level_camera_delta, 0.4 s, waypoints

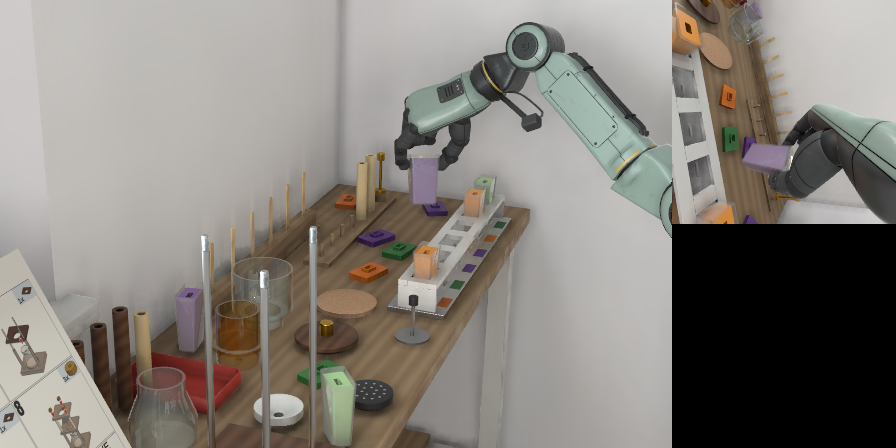R 145 537 1704, -14 86 50, -98 -6 -18, 24, tips 20 27 149, 20 86 150, 8 54 78, -13 51 69. Base. Camera 681, 0 35 94, 100 -1 0

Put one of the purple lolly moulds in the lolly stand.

R520490449513447508486t500504499i501496499m500500500r500500500 B500500500
